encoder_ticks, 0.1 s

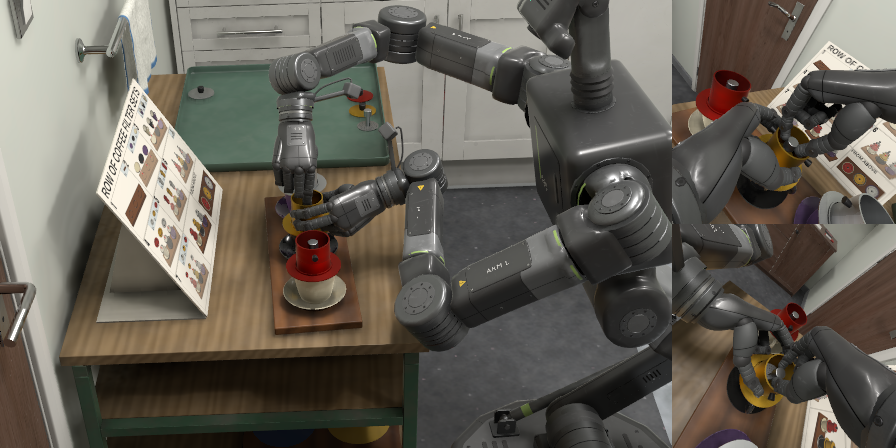R joints 106 46 -89 94 118 -66 -43, 512 -133 141, 0 0 -100, 7 100 0, 5, tips 15 32 124, 16 61 125, 6 44 70, -10 40 62, -21 39 56. L joints 66 -4 -81 103 -17 -109 154, 511 -132 118, 75 -51 -41, -56 -83 0, 50, tips 15 -13 124, 24 -78 125, 6 -79 125, -10 -43 56, -22 -42 51. Torso joints 177. Base. Camera 564 1388 1099, -6 -83 -56, -100 8 -2
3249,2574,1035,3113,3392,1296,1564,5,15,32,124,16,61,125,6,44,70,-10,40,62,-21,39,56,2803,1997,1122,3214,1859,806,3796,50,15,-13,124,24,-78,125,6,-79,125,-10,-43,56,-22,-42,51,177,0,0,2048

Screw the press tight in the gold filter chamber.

3267,2597,1013,3164,3333,1354,1704,0,17,55,115,19,39,116,6,44,68,-10,41,60,-21,39,55,2803,1997,1121,3214,1859,806,3796,36,16,-44,117,22,-64,122,6,-65,122,-11,-42,56,-21,-42,52,177,0,0,2048
